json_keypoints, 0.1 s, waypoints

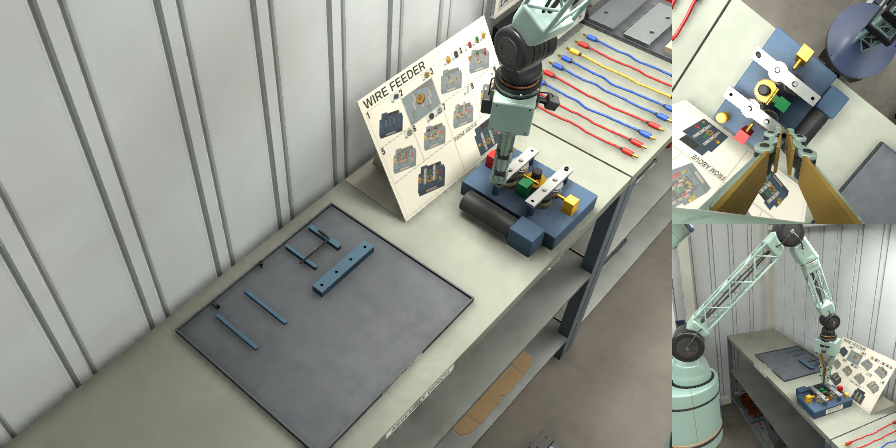R 700 -151 892, 1 0 -100, -49 87 0, 7. Base. Camera 122 929 2099, 46 -46 -76, -73 -69 -3
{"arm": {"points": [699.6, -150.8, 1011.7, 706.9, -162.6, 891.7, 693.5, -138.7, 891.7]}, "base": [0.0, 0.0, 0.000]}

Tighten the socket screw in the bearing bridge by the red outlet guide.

{"arm": {"points": [700.3, -151.5, 1010.3, 702.0, -160.6, 890.3, 698.7, -140.8, 890.4]}, "base": [-0.5, 0.0, 0.000]}
